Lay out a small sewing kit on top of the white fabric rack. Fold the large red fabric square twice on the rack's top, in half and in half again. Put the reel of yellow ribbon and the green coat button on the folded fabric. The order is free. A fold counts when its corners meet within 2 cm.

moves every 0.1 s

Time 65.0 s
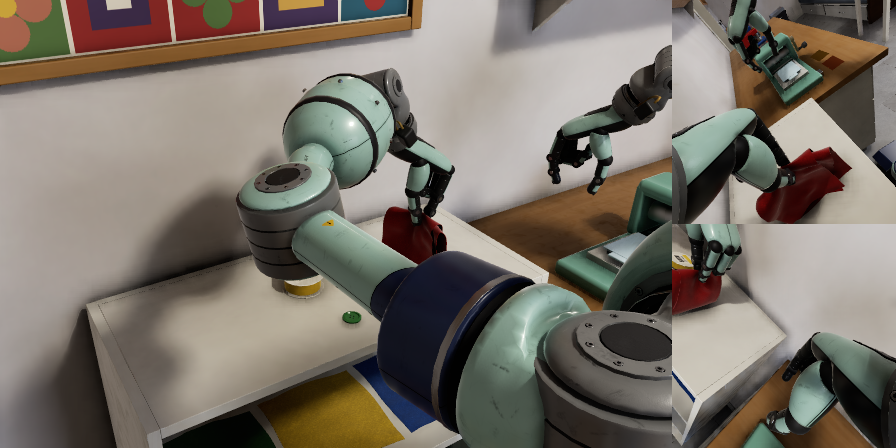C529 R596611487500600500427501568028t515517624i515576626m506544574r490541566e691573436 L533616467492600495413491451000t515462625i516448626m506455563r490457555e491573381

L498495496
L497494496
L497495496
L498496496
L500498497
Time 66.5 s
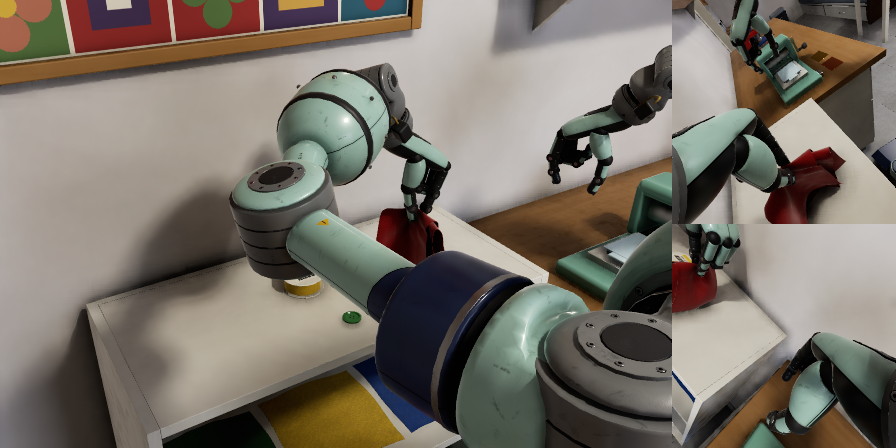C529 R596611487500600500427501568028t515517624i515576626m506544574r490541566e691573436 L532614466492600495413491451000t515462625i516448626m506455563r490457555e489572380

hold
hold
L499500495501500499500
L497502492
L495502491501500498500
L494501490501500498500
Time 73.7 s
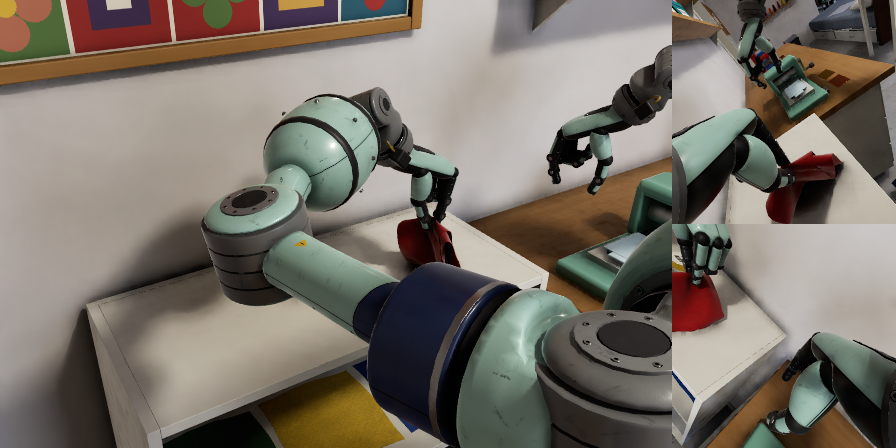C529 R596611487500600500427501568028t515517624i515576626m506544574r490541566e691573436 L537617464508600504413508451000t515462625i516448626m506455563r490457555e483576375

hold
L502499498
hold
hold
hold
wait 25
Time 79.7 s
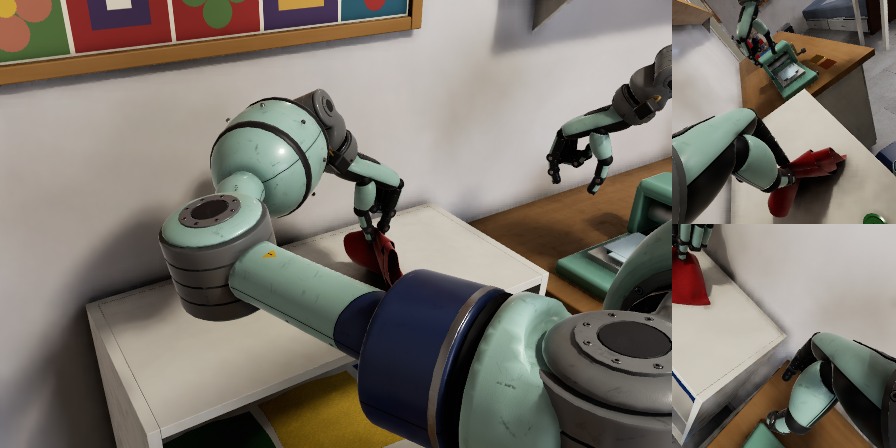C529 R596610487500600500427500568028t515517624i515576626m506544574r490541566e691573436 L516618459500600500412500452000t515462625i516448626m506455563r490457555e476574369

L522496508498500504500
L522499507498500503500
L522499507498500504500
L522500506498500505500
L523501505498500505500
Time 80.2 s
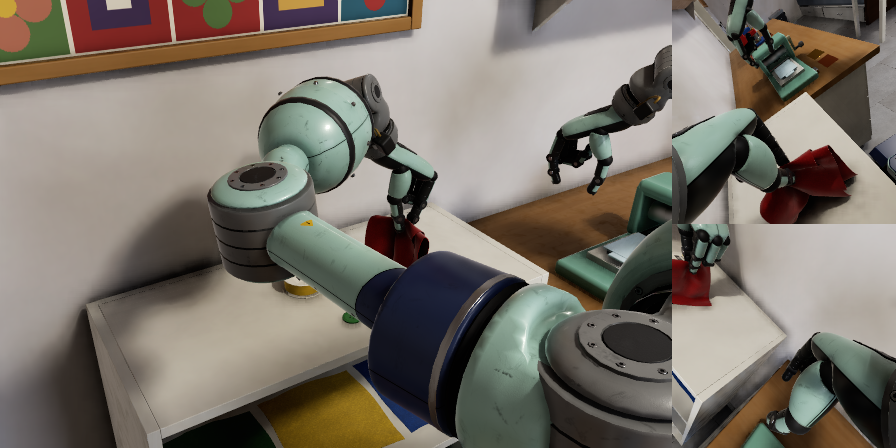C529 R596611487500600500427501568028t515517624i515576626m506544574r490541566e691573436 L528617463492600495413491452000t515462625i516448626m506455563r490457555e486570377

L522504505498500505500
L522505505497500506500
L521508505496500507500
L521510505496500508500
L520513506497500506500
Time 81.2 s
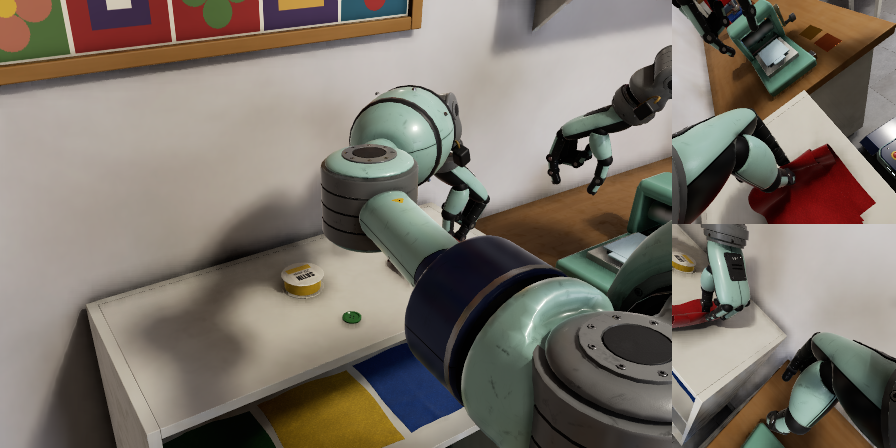C529 R596611487500600500427501568028t515517624i515576626m506544574r490541566e691574436 L548630472477597487415474453000t515462625i516448626m506455563r490457555e510572391

L512510502500500500500
L511509502
L509507501
L507506499
L505503497
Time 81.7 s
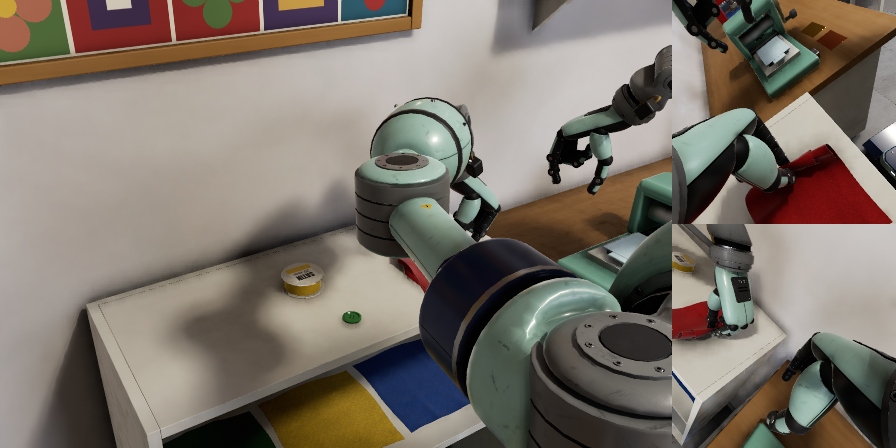C529 R596611487500600500427500568028t515517624i515576626m506544574r490541566e691574436 L552635474478597487415474453000t515462625i516448626m506455563r490457555e518575393

hold
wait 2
L500498496
hold
L503497497501500499500
L505496499502500497500
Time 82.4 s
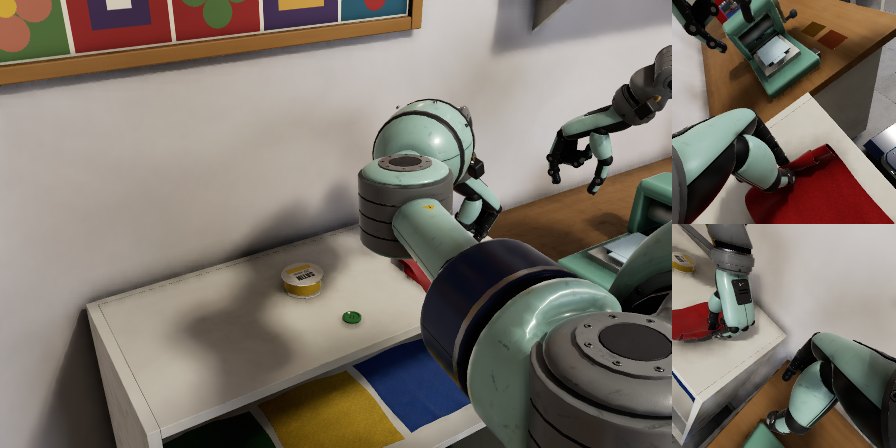C529 R596611487500600500426501568028t515517624i515576626m506544574r490541566e691574436 L554635475478597488415475453000t515462625i516448626m506455563r490457555e518575393

L507496500503500496500
L509496501503500495500
L510496502503500494500
L511498501504500494500
L510500500504499494500
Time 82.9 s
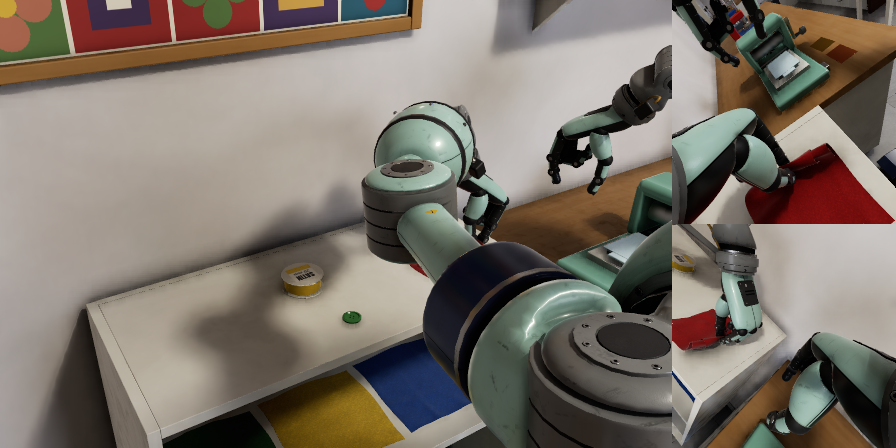C529 R596611487500600500427501568028t515517624i515576626m506544574r490541566e691574436 L559634478488599493413486452000t515462625i516448626m506455563r490457555e519577393

L508501500503499495500
L506501500503500496500
L505500498503500497500
L503500496
hold
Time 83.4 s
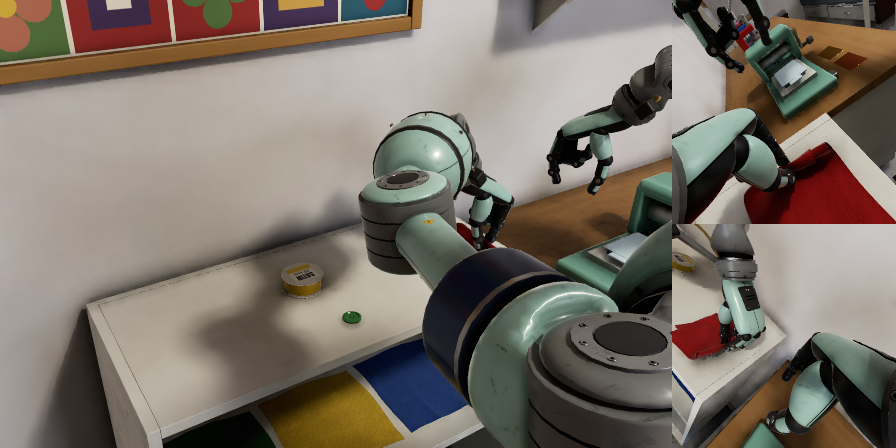C529 R596611487500600500427501568028t515517624i515576626m506544574r490541566e691574436 L562635480495600497413495451000t515462625i516448626m506455563r490457555e519580393

L501498495500500500500
hold
hold
hold
hold
Lt501495498i501504499m500501502r500501503
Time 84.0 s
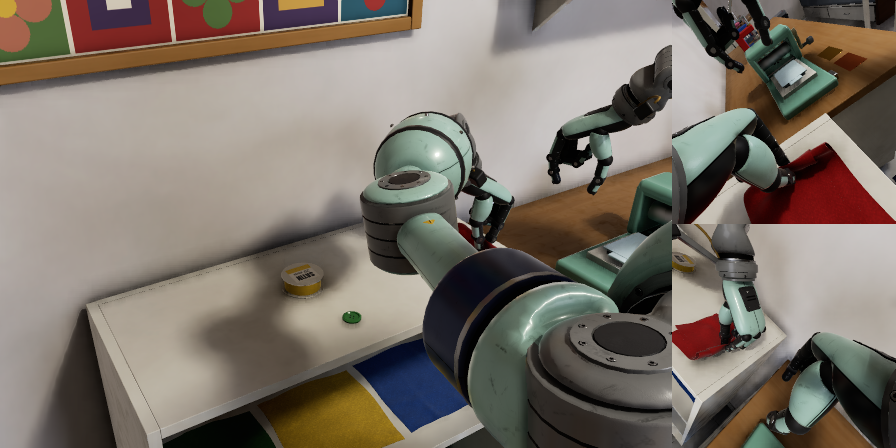C529 R596611487500600500427501568028t515517624i515576626m506544574r490541566e691574436 L562635480496600497413495452000t515462625i516448626m506455563r490457555e520580393

Lt500509500i499487501m500501506r500501505
Lt500519500i498478501m500502508r500503507
Lt500520500i499477499m500501508r500502507
Li500488498m500500503r500501505
Li500494498m500500502r500500503
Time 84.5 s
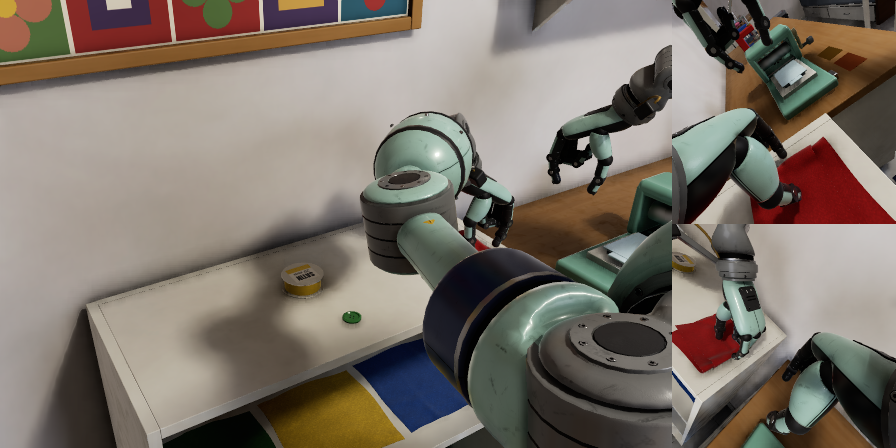C529 R596611487500600500427501568028t515517624i515576626m506544574r490541566e691574436 L562635480496600497413495452025t515481625i515426626m506457572r490460565e520580393

Lm500499502
hold
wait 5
L500497495
L501491496
L501484496
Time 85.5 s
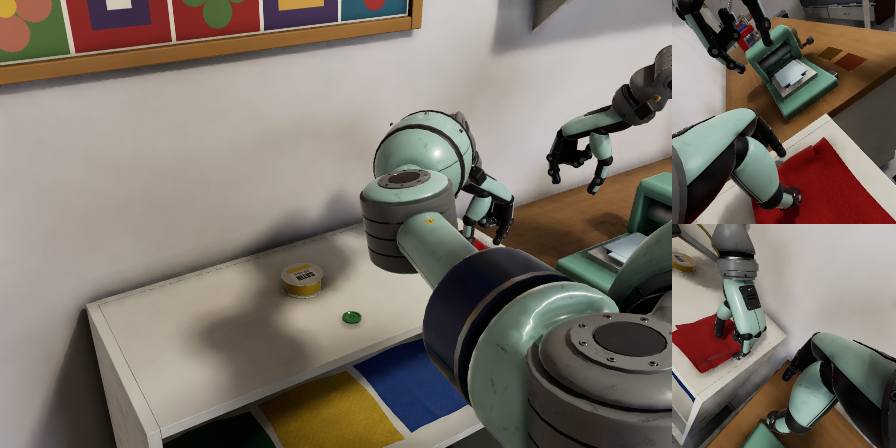C529 R596611487500600500427501568028t515517624i515576626m506544574r490541566e691574436 L562634480496600497413495452028t515483625i515424625m506456574r490460566e520579393

L501480494
L498478492500500501500
L491480486499500503500e494489500
L484485479497500505500e485489496
L479491475497500505500e480493495
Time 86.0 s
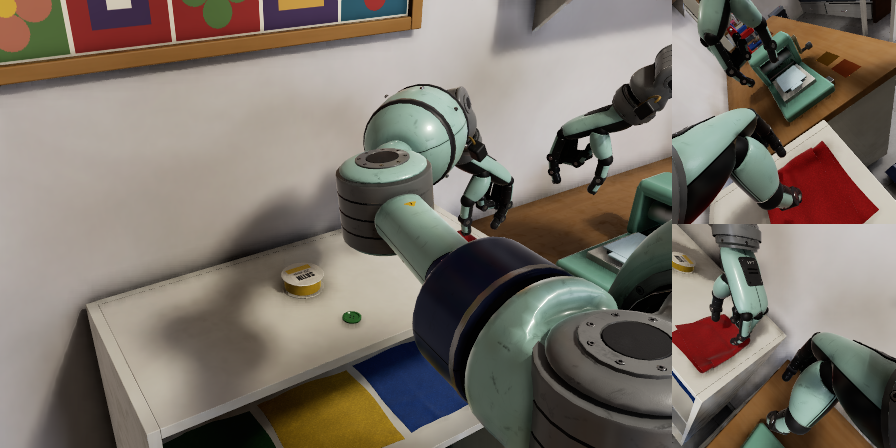C529 R596610487500600500426500568028t515517624i515576626m506544574r490541566e691573436 L559625477492600496413491452028t515483625i515424625m506456574r490460566e512572391

L479499474497500505500
L478504473497500505500
L479507473497500505500
L480507475497500505500
L481506476497500505500
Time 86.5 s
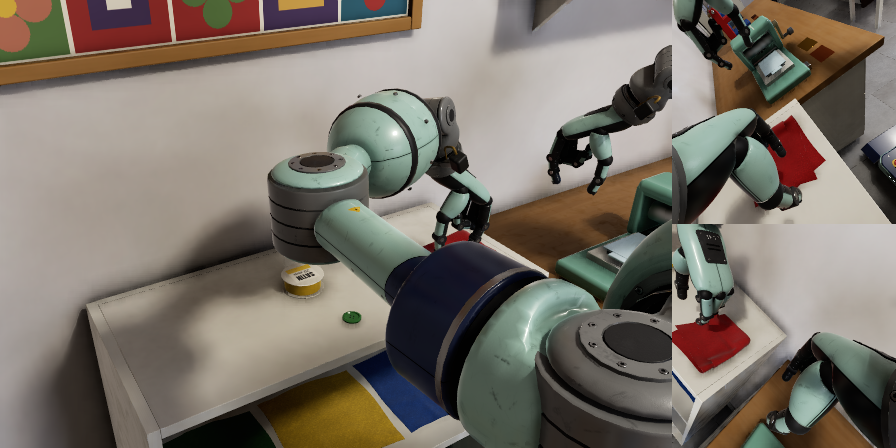C529 R596611487500600500426501568028t515517624i515576626m506544574r490541566e691573436 L545627462482598490415479452028t515483625i515424625m506456574r490460566e495571384

L486504480497500504500e492501495
L490503485498500503500e497499499
L495501492e502503502
hold
hold
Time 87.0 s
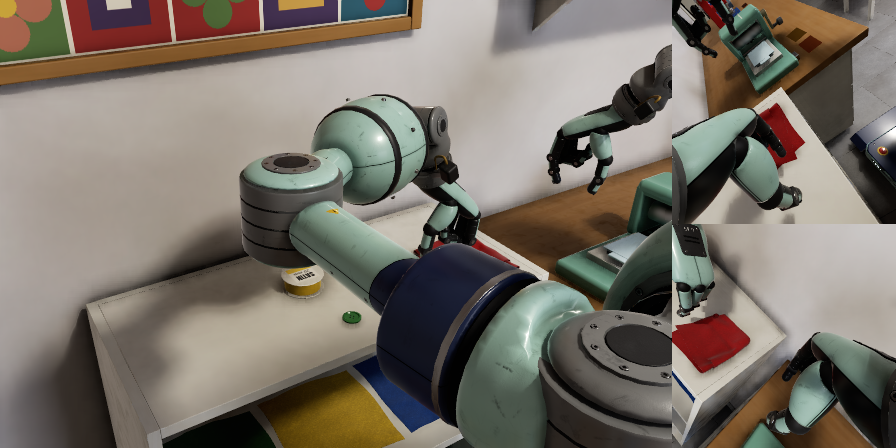C529 R596610487500600500427500568028t515517624i515576626m506544574r490541566e691574436 L540629456477597488416474453028t515483625i515424625m506456574r490460566e490570381

hold
L499502497501500498500t500501500i500498500
L497504495502500496500t500505500i500495500
L495506494503500496500t500508500i500492500
L496506495503500496500t500508500i500492500
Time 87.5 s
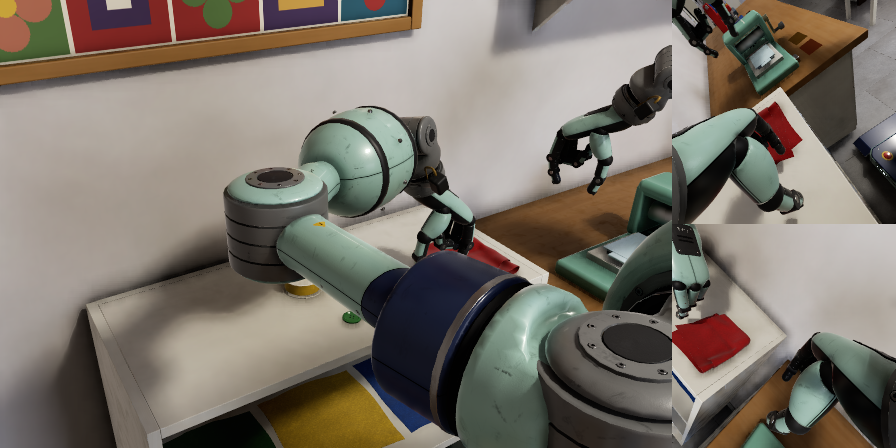C529 R596611487500600500426501568028t515517624i515576626m506544574r490541566e691574436 L538631455483598490414480452037t515489625i515418625m506456574r490460566e487572378

L496506495503499495500
L496506495503499495500
L496506495503500496500
L497505495502500497500
L499502497501500498500
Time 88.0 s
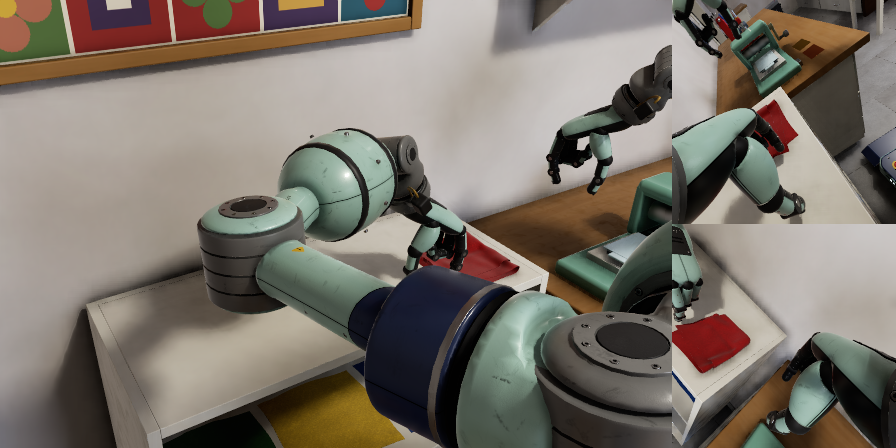C529 R596611487500600500426501568028t515517624i515576626m506544574r490541566e691574436 L537634454490599495413489451042t515492625i515414625m506456574r490460566e482577374

hold
hold
hold
L501501498
L501504498
L501505498
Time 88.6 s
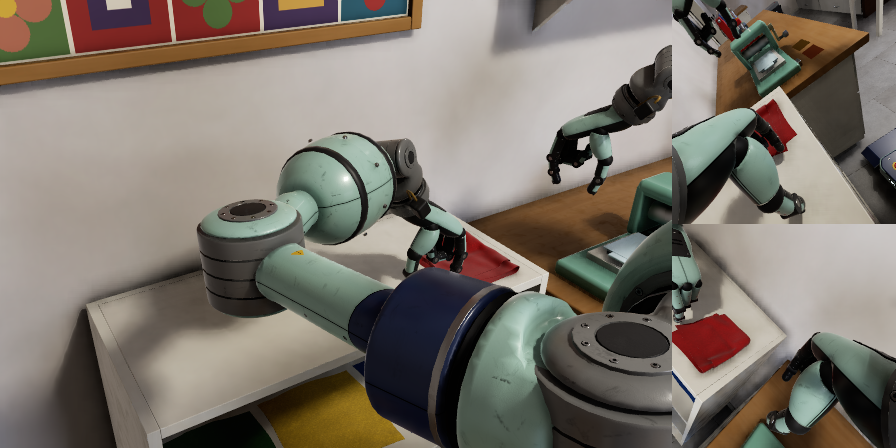C529 R596611487500600500427500568028t515517624i515576626m506544574r490541566e691574436 L537636454491599495413489451042t515492625i515414625m506456574r490460566e482578373

L501504498
L501504498
L501504497
L501503498
L501501498
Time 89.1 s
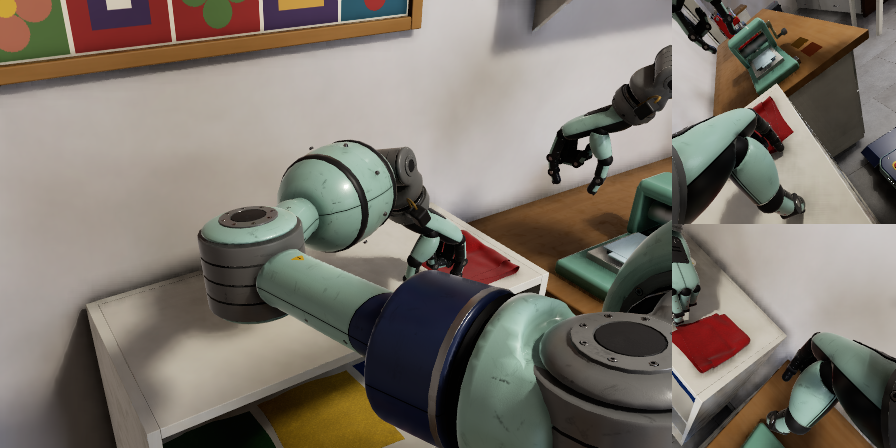C529 R596611487500600500427501568028t515517624i515576626m506544574r490541566e691574436 L537638453491599495413490451042t515492625i515414625m506456574r490460566e482580373

L501500498
hold
L501500498
L503500496
L504500494i500499501
L505500493
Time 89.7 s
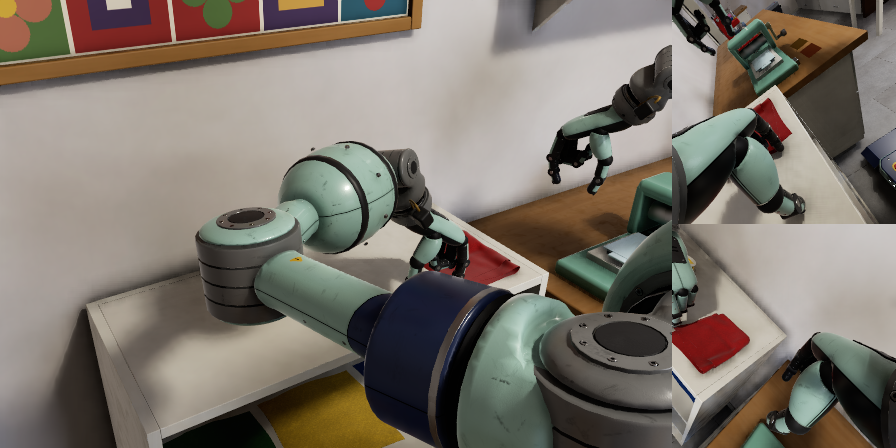C529 R596611487500600500427501568028t515517624i515576626m506544574r490541566e691574436 L538638452491599495413490451043t515493625i515414626m506456574r490460566e481580373

L505501493
L505501493
L504501493
Li501500500
hold
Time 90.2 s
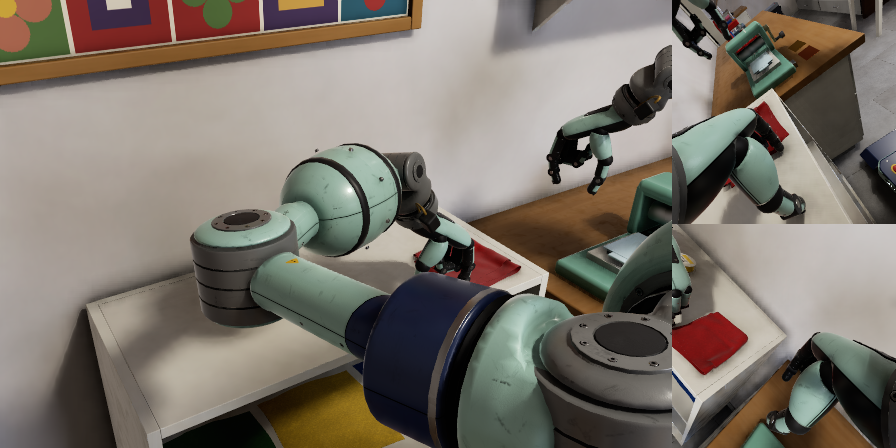C529 R596611487500600500427500568028t515517624i515576626m506544574r490541566e691574436 L539638450491600495413490451043t515493625i514413626m506456574r490460566e480580372

L501501498
hold
L501500498t500499500i501499500
L501496498t500496500i500503500
L501491498t500492500i500506500
L502488499t500490500i500510500e505496505
L503489500500501500500t500490500i500510500e506495506
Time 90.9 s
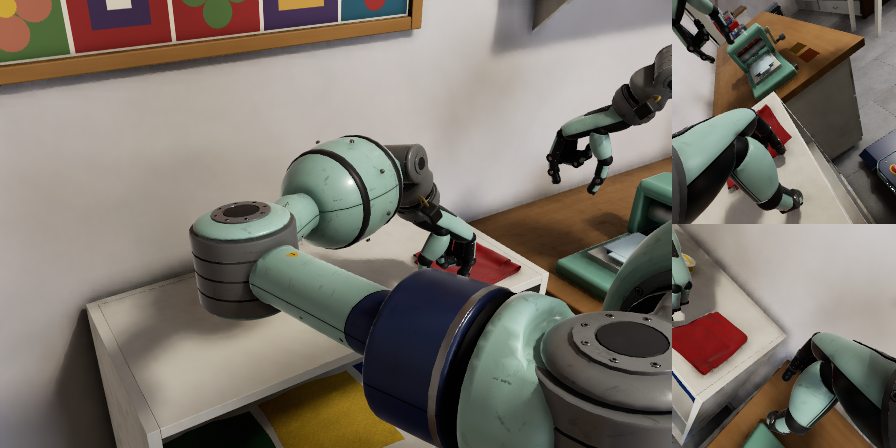C529 R596610487500600500426500568028t515517624i515576626m506544574r490541566e691573436 L540635450491599495413490451030t515484625i515421626m506456574r490460566e480578372

L505492500500505499500t500491500i500511500
L508496501501508498500t500491500i500511500
L512497502501511497500t500491500i500507500
L514498503501514497500t500497500i500506500
L516499504501515497500t500499500i500503500
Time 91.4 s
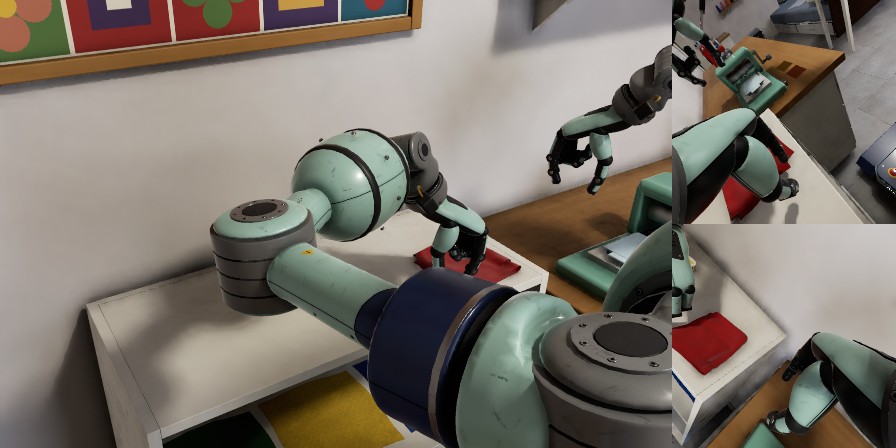C529 R596611487500600500427501568028t515517624i515576626m506544574r490541566e691574436 L545633452495600497405494470013t515473625i515434626m506456574r490460566e484579375

L517499504501515497500t501496499i501507499m500500499r500500499
L515501503501514497500t500497500i500501500m500501500r500500501
L512502503501512497500
L508501502501508498500i499498500m500500501r500500501
L505501501501505499500
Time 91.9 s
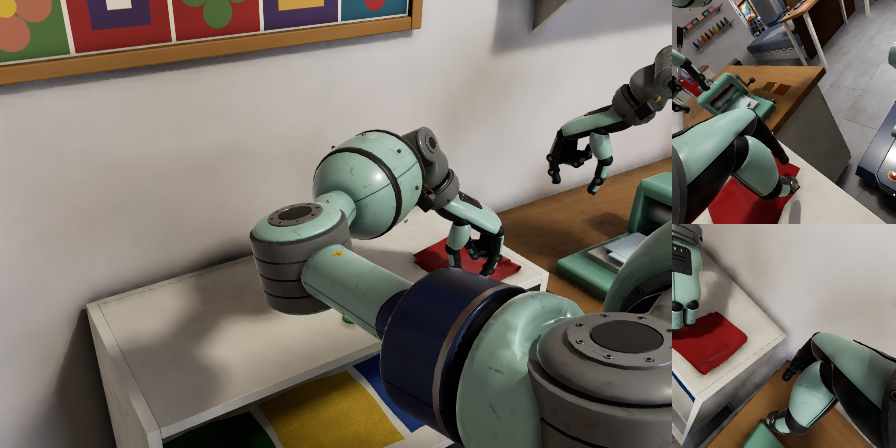C529 R596611487500600500427501568028t515517624i515576626m506544574r490541566e691574436 L552634454500600499400500490009t515470625i515436626m506457574r490460567e493583381

L503500500501503499500
L501499499500501500500
hold
hold
L501503499500498500500
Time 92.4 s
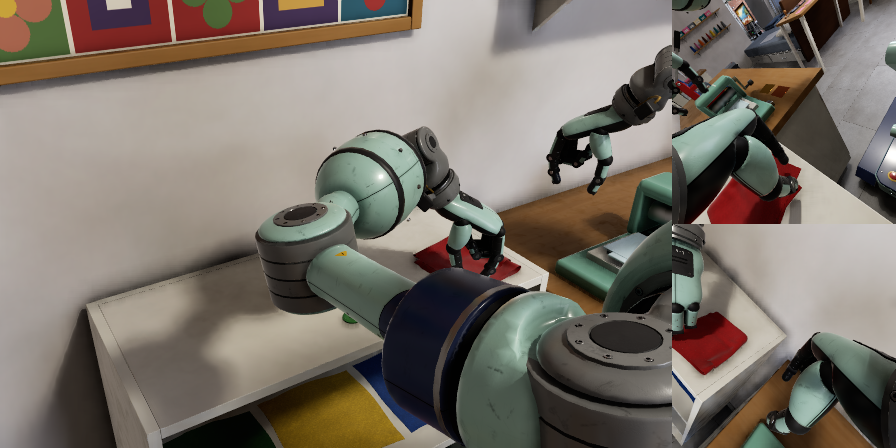C529 R596611487500600500427501568028t515517624i515576626m506544574r490541566e691574436 L552634455500600500400500493009t515471625i515436626m506456575r490460567e494583382

L501507500501497501500
L501508500501498501500
L501507499500498500500
L501507499
L501506498
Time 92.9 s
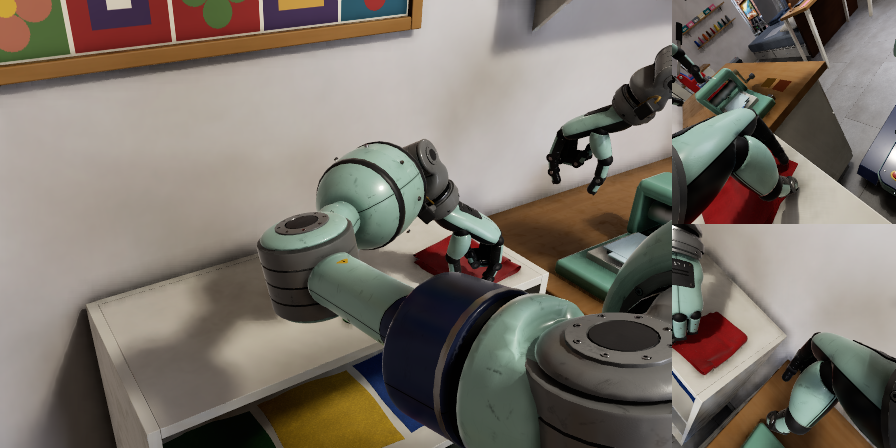C529 R596611487500600500427501568028t515517624i515576626m506544574r490541566e691574436 L552639456500600500401500489009t515471625i515436625m506456575r490460567e495586381

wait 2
Li500499500
hold
Lt500498499i500501500
L501501498500496500500t501494499i501504499m500500499r500500499
L501501497500493500500t501490498i501508498m500500497r500500497e500499500
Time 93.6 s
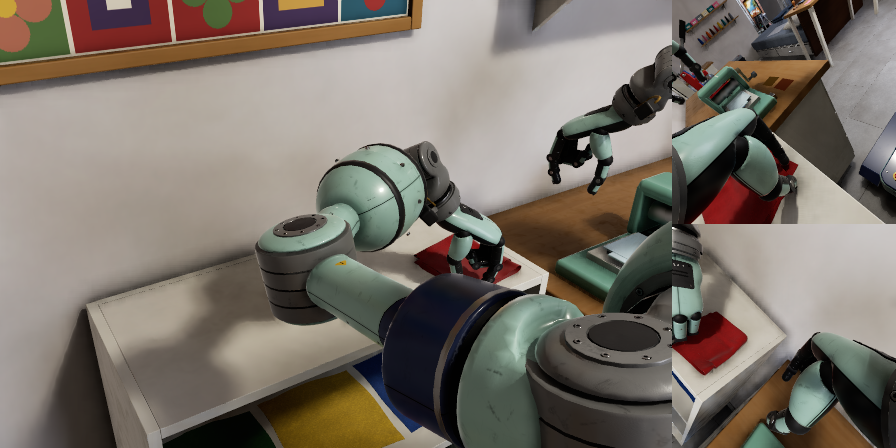C529 R596611487500600500427500568028t515517624i515576626m506544574r490541566e691574436 L553639456500600500401500487007t515469624i515438625m506456574r490460566e494586381

L501501497500490500500t501490497i501509497
L501501497500488500500i501506498m500500497r500500497
L502500497500488500500t500498500i500502500m500500497r500500497
L501499497500488501500t500501501i500499501m500500497r500500497
L501499497500489501500m500500497r500500497
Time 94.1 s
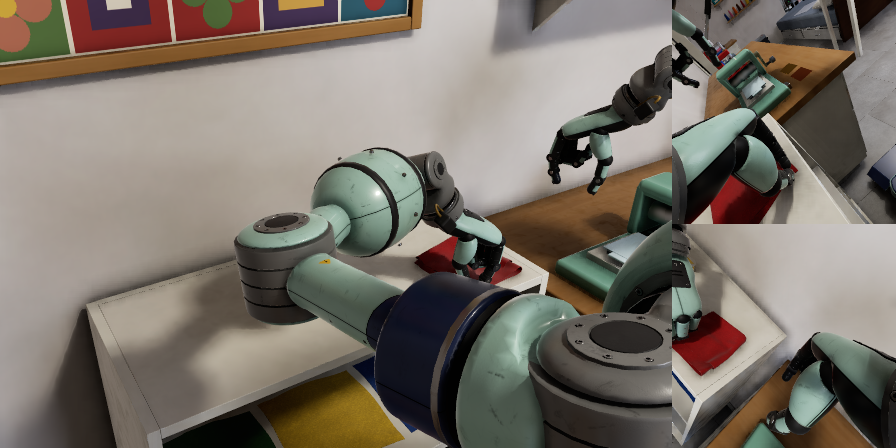C529 R596611487500600500426501568028t515517624i515576626m506544574r490541566e691574436 L553639455500600500406500466000t515460622i517446623m507456569r490460561e489584378

L501499497501490500500t500502501i500498501m500500497r500499498
Lt500502501i499497501
L501499498500498500500t500503501i499497501m499500500r500499500
L501496498i499497501m500500502r500500502
L501492498m500500503r500500503
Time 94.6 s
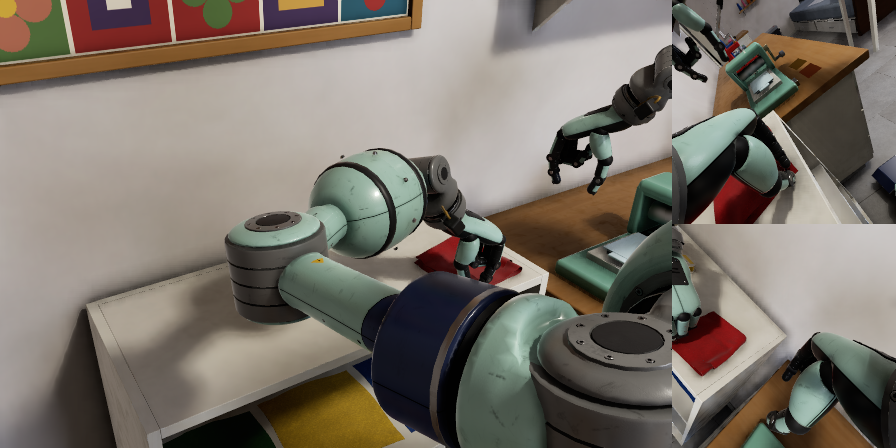C529 R596611487500600500427501568028t515517624i515576626m506544574r490541566e691574436 L553638454500600500410500457000t515463624i516442625m506456568r490459561e487583377

L500488498t500502501i500498501m500500503
L498486497t500505501i500496501m500500505r500501505
L493487496500498500500m500501504
L488488496500497500500i499497500m500500502
L485489495500496500500m500500501
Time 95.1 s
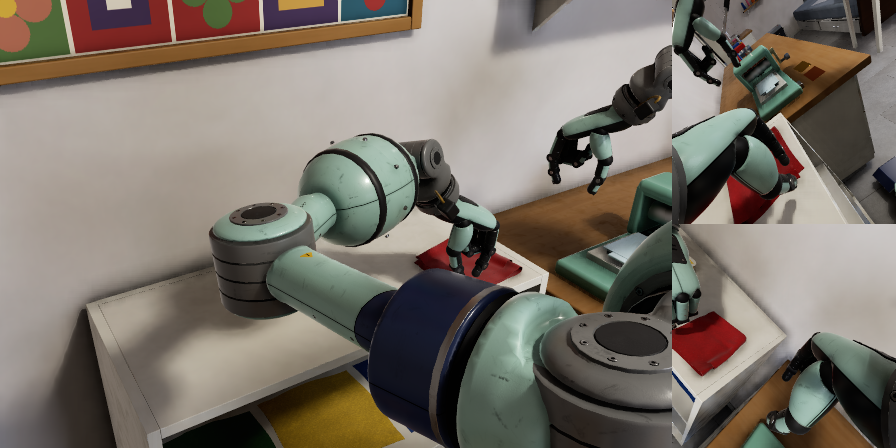C529 R596611487500600500426500568028t515517624i515576626m506544574r490541566e691574436 L549632453500600500411500454006t515468624i516438625m506457573r490460566e484580375

L483490495500495500500
L485492495500495500500e494496495
L487493496500496500500
L493495497
L499499497500499501500
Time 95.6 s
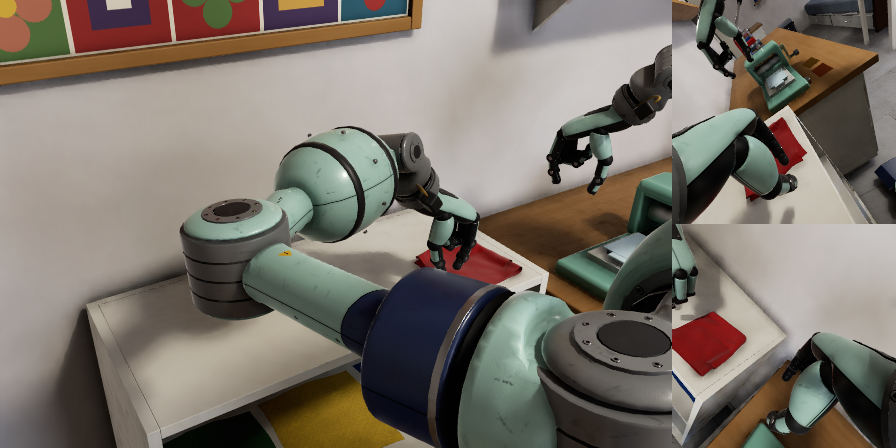C529 R596611487500600500426500568028t515517624i515576626m506544574r490541566e691573436 L542629452500600500414500449006t515468624i515438625m507457574r490460566e479577371

hold
L501499499500500500500
hold
hold
L491498498500497500500t500502500i500499500
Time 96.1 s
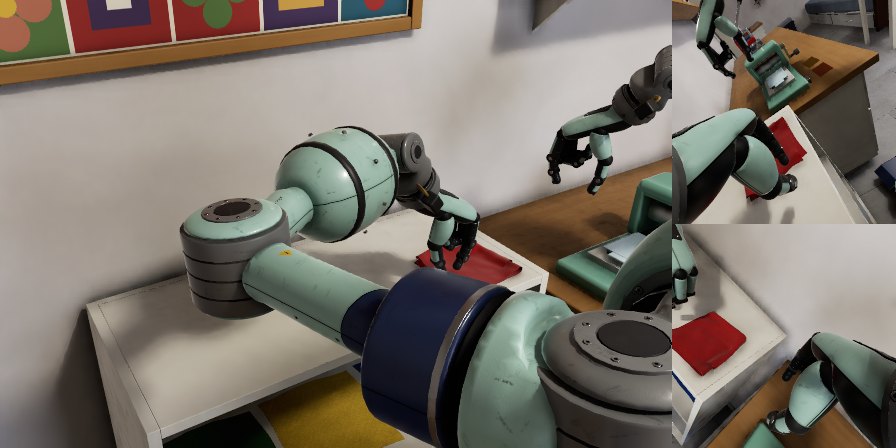C529 R596611487500600500427501568028t515517624i515576626m506544574r490541566e691573436 L542629452500600500415500448006t515468624i515438625m507457574r490460566e479577371

L481495499500494500500t500506500i500495500
L471492499500491500500t500509500i500492500
L464491499500489500500t500510500i500490500
L458491500500487500500t500511500i500489500
L455491500500486501500t500511500i500489500
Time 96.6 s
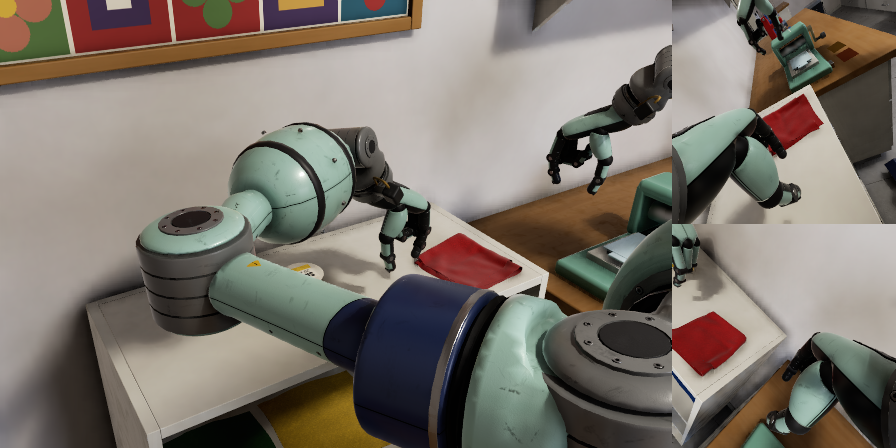C529 R596611487500600500426500568028t515517624i515576626m506544574r490541566e691573436 L525626453500600500425500434023t515480625i515426625m507457574r490460566e471575363

L455492500500486501500t500511500i500489500e492496490
L454494500500486500500t500511500i500489500e493498490
L454497500500486500500t500511500i500489500e495499493
L454498500500486500500t500511500i500489500
L457498500500487501500t500511500i500490500
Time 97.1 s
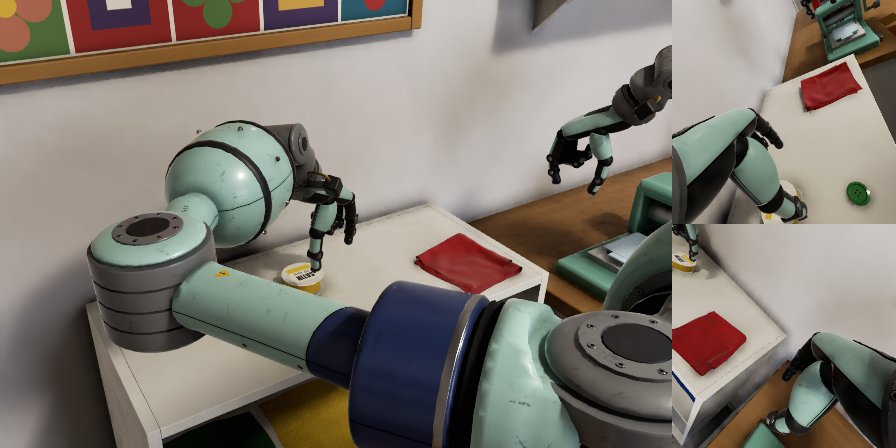C529 R596611487500600500427501568028t515517624i515576626m506544574r490541566e691574436 L497623454500600500448500415053t515499625i515406625m507457574r490460566e465572354

L462499499500489501500t500509500i500492500
L469499499500491500500
L478500499500493500500
L488499499
hold
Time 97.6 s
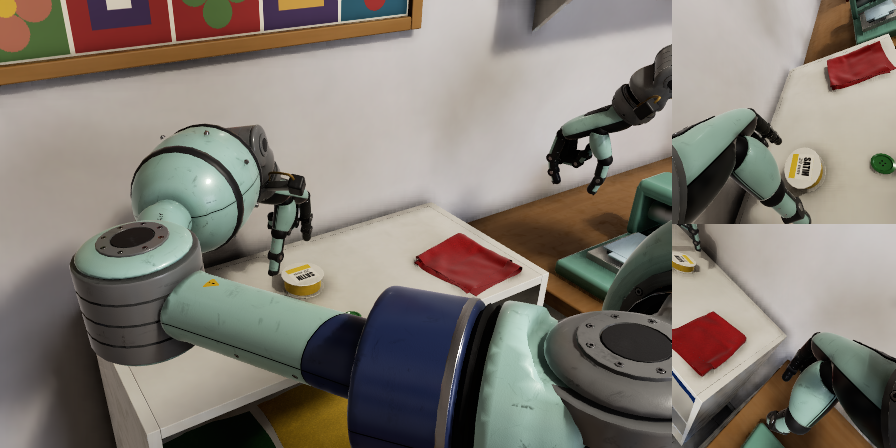C529 R596611487500600500427501568028t515517624i515576626m506544574r490541566e691574436 L484623455500600499459500409063t515507625i515400625m507457574r490460566e463572350

L501499498500499501500
L502499498
hold
hold
Lt500501500i501499500m499500505r500500501
Lt500502499i503497499m499497520r500502513
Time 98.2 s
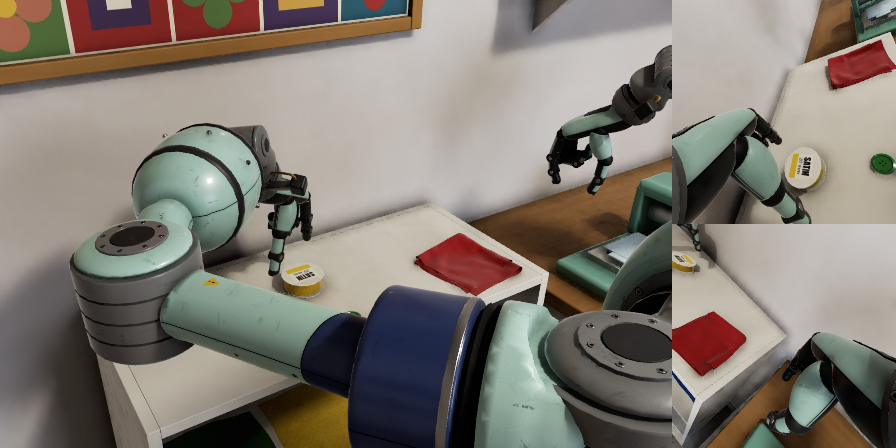C529 R596611487500600500427501568028t515517624i515576626m506544574r490541566e691574436 L484623455500600499460499408064t515507625i515399625m506457575r490460566e463572350

Lt500504499i504496499m498477542r499489539
Lt500504499i504496499m498445543r497453553
Lm499448527r498436538
Li502496499m500466507r499454515
Lm500484500r500479499
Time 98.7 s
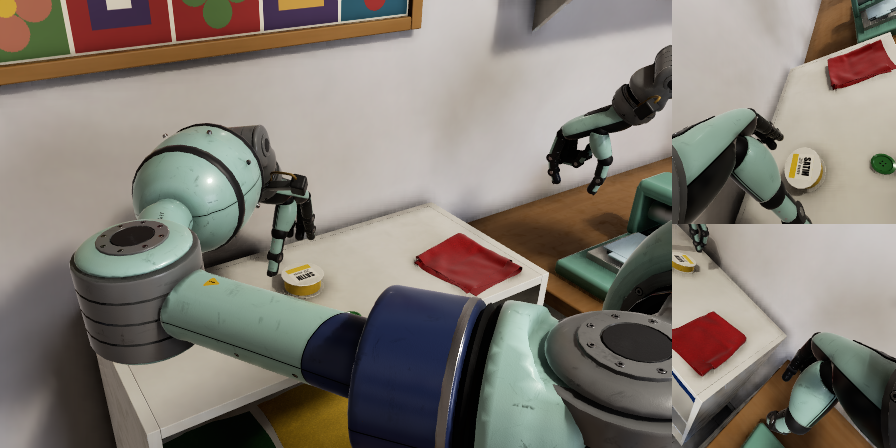C529 R596611487500600500427501568028t515517624i515576626m506544574r490541566e691574436 L484623455500600499460499408096t515512623i521395625m504400626r488402624e463572350

Lr500489498
L502500499t500499501i500502501m500503500r500496498
L507506502501500500500t500496501i500505501m500504500r500503499
L512512505t500495501m500504500r500504500
L512516506t500493501i500505500m500504500r500505500
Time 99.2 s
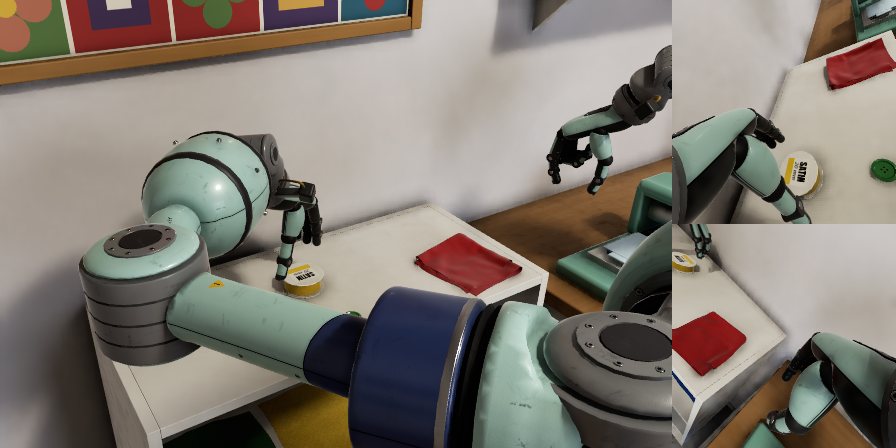C529 R596610487500600500427500568028t515517624i515576626m506544574r490541566e691574436 L487627457500600500460500408093t515508624i521400625m504400625r488399622e464573352

L510517505500501500500i500504500m500504500
L507517502i500503500r500503500
L503515499e508509510
L502514498
L501511498t500503499i500501500
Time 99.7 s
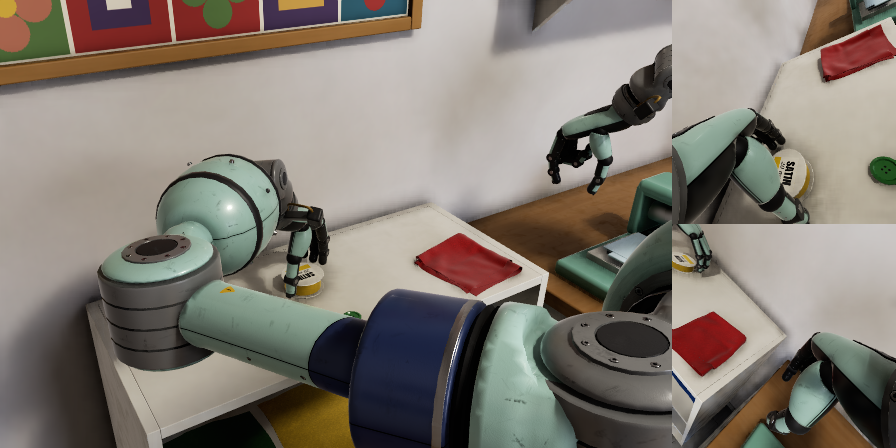C529 R596610487500600500426500568028t515517624i515576626m506544574r490541566e691573436 L489635458500600500459500409085t515503625i521404625m504403626r488403622e466577354

L502507498t500497501i500503501m500502500
Lt500499500i500499500m500501500
L501499498i500499500
hold
Li500501500m500501500r500502500
Lt500497500i500504500m500505500r500505500
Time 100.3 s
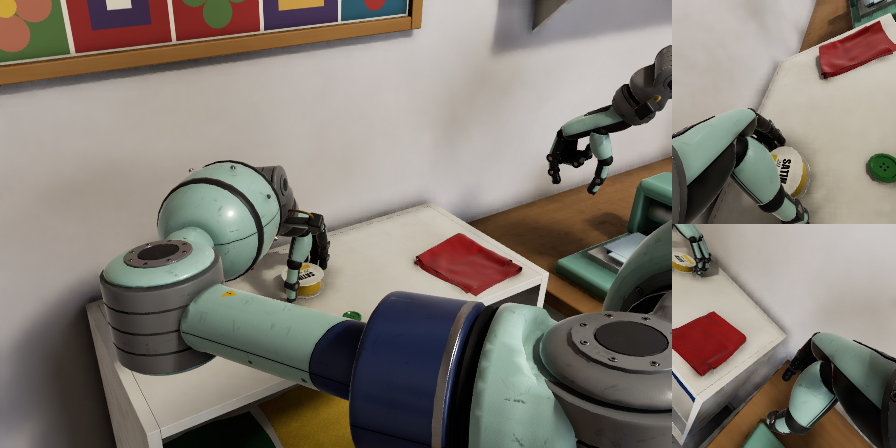C529 R596611487500600500427500568028t515517624i515576626m506544574r490541566e691573436 L489638458500600500459500409083t515503625i521404626m504404625r488403622e466578354

Lt500496500r500505500
Lt500496500i500504500m500505500r500505500
Lt500496500i500504500m500505500r500505500
Lt500496500i500504500m500505500r500505500
Lt500496500i500504500m500505500r500505500
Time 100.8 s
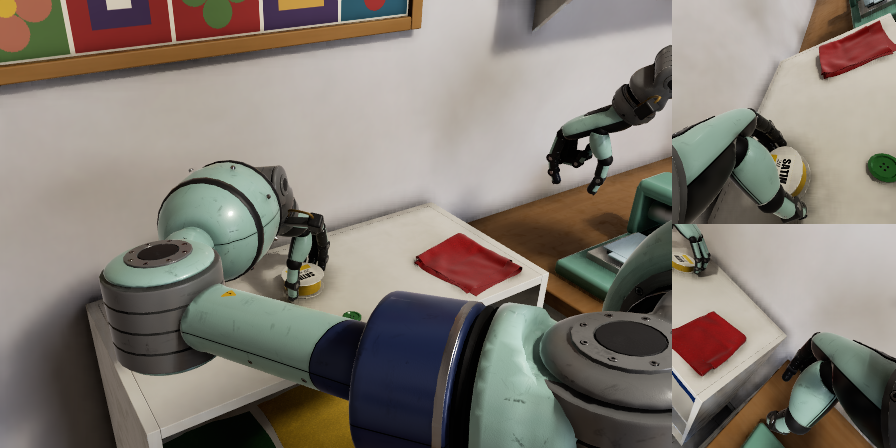C529 R596611487500600500427501568028t515517624i515576626m506544574r490541566e691573436 L489638458500600500459500409070t515496625i521411626m504413626r488412622e466578354

Lt500496500i500504500m500505500r500505500
Lt500496500i500504500m500505500r500505500
Lt500496500i500504500m500505500r500505500
Lt500501500i500504500m500501500r500505500
Li500504500r500505500
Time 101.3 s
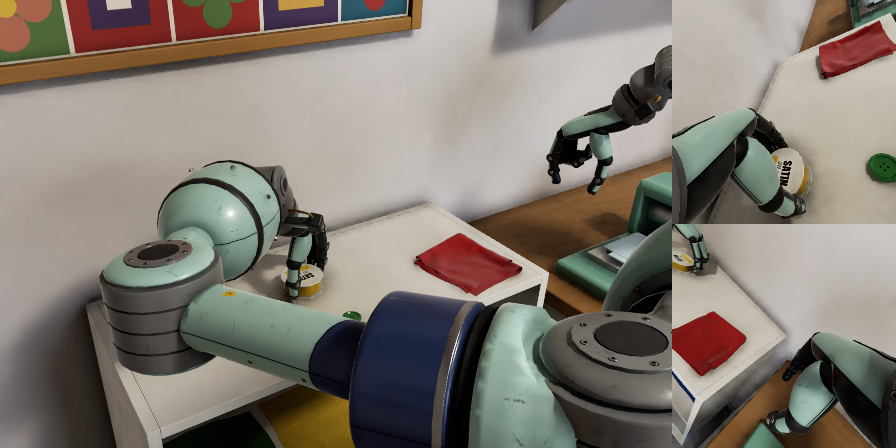C529 R596611487500600500427501568028t515517624i515576626m506544574r490541566e691573436 L489638458500600500459500409061t515493625i521417626m504418626r488419622e466578354

Li500505500r500505500
Li500505500r500505500
Li500505500r500505500
Lt500496500i500501500m500501500r499500500
Lt500490500i500502499m500503499r500499500
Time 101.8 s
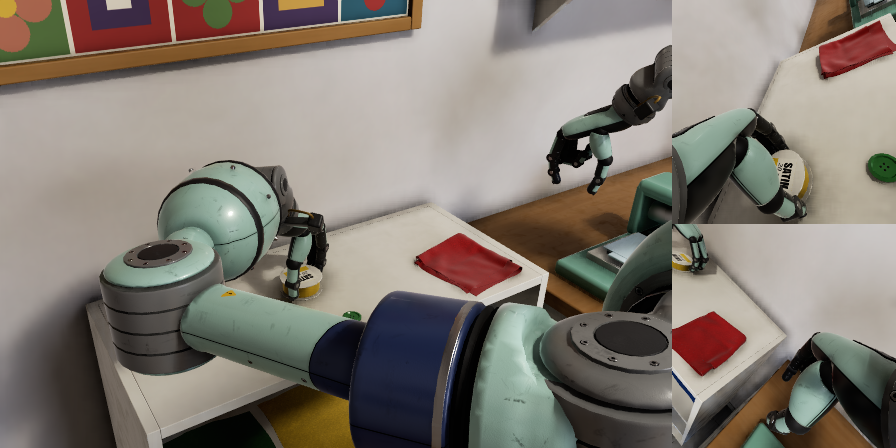C529 R596611487500600500427501568028t515517624i515576626m506544574r490541566e691573436 L489638458500600500459500409061t515496624i521422626m504418626r487426622e466578354

Lt501486500i500504499m500504499
Li500506499r500502500
Lt500488499i500508499m500505499
hold
Lr501503499
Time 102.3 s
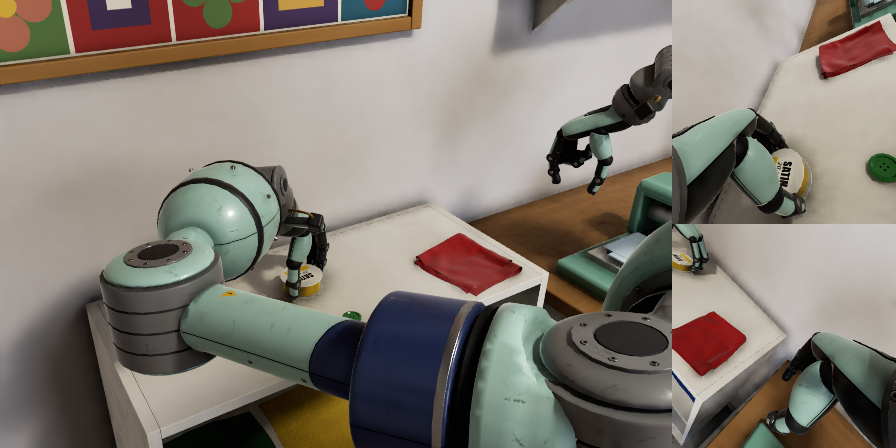C529 R596611487500600500427501568028t515517624i515576626m506544574r490541566e691573436 L489638458500600500459500409057t515493624i521422625m504419625r487425622e466578354

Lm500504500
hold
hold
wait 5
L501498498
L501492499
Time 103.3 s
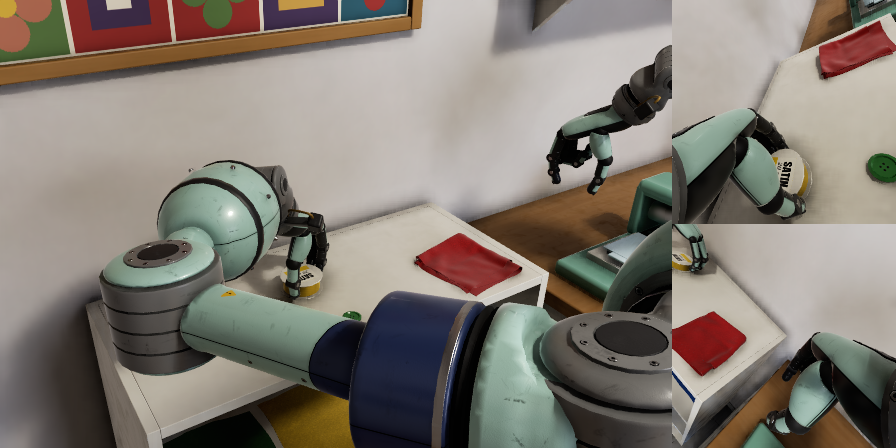C529 R596611487500600500427501568028t515517624i515576626m506544574r490541566e691573436 L489638458500600500459500409057t515493624i521422625m504420625r488426621e466578354

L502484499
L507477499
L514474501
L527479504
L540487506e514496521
